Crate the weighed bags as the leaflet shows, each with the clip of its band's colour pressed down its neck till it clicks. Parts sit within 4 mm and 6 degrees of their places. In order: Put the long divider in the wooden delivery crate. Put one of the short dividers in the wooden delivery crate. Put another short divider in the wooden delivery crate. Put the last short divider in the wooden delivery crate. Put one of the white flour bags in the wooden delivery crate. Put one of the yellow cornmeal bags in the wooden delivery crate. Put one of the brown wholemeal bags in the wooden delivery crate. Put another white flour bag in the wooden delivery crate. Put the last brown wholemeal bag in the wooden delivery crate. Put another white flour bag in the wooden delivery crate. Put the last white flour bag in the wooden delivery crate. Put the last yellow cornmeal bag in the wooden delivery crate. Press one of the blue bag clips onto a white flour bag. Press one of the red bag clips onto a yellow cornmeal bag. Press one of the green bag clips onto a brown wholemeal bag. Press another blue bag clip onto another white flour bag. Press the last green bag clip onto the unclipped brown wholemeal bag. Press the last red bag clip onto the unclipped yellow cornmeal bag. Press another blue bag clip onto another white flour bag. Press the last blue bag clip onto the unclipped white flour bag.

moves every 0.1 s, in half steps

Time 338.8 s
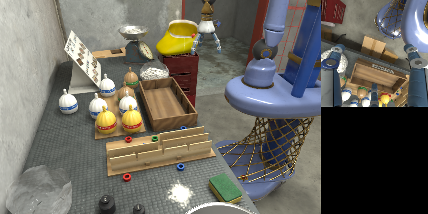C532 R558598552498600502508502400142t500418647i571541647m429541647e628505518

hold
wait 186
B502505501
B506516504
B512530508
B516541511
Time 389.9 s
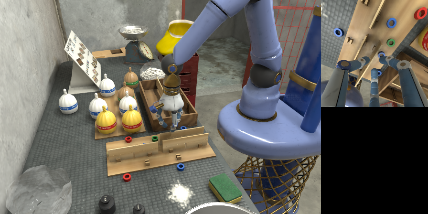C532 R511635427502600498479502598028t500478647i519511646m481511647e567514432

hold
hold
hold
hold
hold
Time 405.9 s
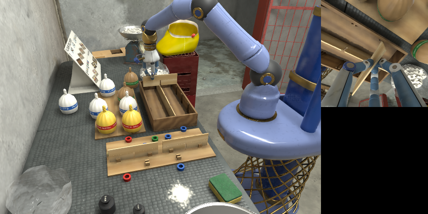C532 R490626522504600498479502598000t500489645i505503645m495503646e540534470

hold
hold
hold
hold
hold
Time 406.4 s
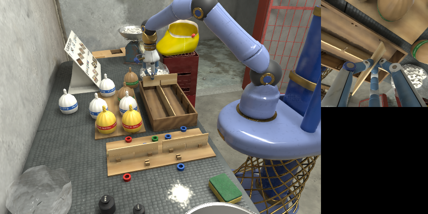C532 R490626522504600498479502598000t500489645i505503645m495503646e540534470

hold
hold
hold
hold
hold
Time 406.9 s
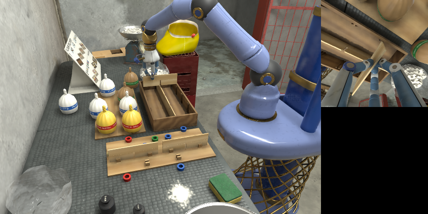C532 R490626522504600498479502598000t500489645i505503645m495503646e540534470

hold
R498504501
R497510500502500499500
R498510501501498502500
R502506499501498504500
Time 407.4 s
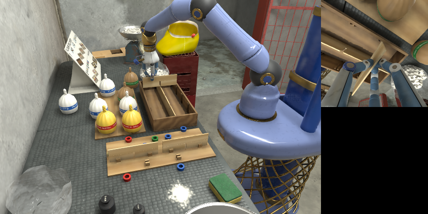C532 R490628522504600499478502598000t500489645i505503645m495503646e540534470

R503506500500500506500
R502508499
R503506500
R504504502500500497500
R501504502500500494500
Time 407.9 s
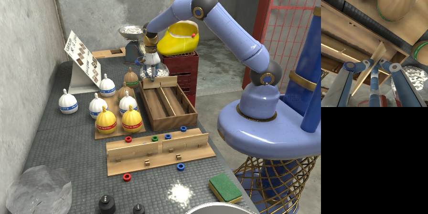C532 R490630522503600499478502598000t500489645i505503645m495503646e540534470

R497506500502500493500
R496508498
R499510498
R500510500
R500510500
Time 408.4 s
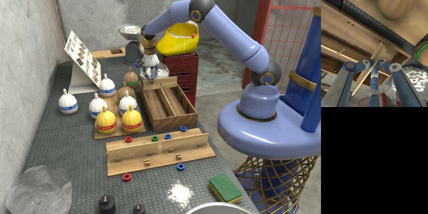C532 R490632522506600500478501598000t500489645i505503645m495503646e538536470

hold
hold
hold
hold
hold
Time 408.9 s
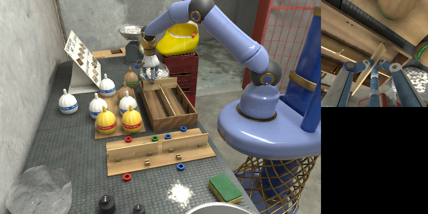C532 R490633522506600500478501598000t500489645i505503645m495503646e538536470

hold
hold
hold
hold
hold
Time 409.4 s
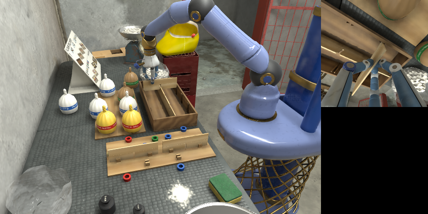C532 R490633522506600500478501598000t500489645i505503645m495503646e538536470

hold
hold
hold
hold
hold
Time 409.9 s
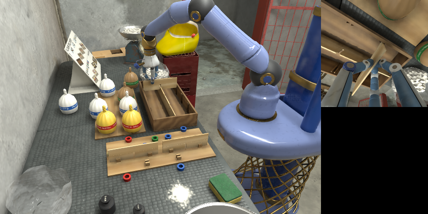C532 R490633522506600500478501598000t500489645i505503645m495503646e538536470

hold
hold
hold
hold
R498508501502500499500
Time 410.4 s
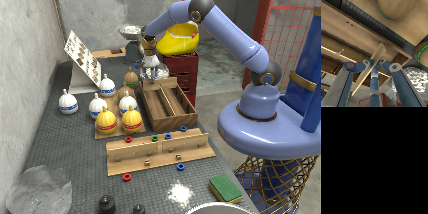C532 R490633522506600500478501598000t500489645i505503645m495503646e538536470

R498518501
R498522501
R501522502
R501524502
R500528500
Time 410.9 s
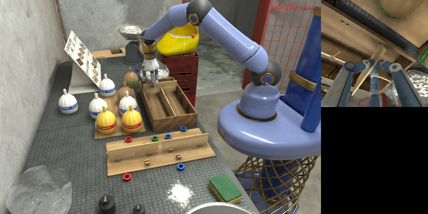C532 R490638522506600500478501598000t500489645i505503645m495503646e536539471

R500528500e487516498
R502528499i467481466
R500522500
R500514500
R500506500
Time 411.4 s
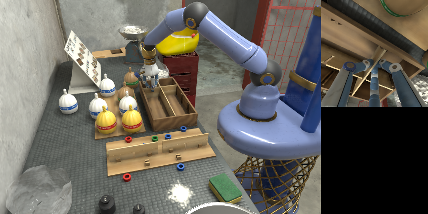C532 R490644522506600500478501598000t500490645i505503645m495503646e534542471

R500504500
hold
hold
hold
hold
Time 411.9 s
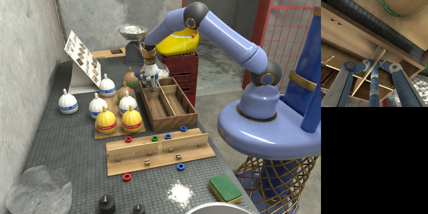C532 R490644522506600500478501598000t500490645i505503645m495503646e534542471

hold
hold
hold
hold
hold
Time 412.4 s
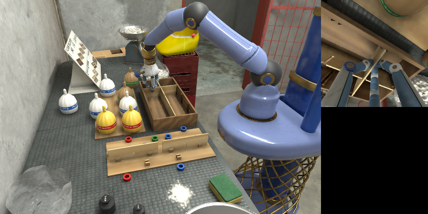C532 R490644522506600500478501598000t500490645i505503645m495503646e534542471

hold
hold
hold
hold
hold
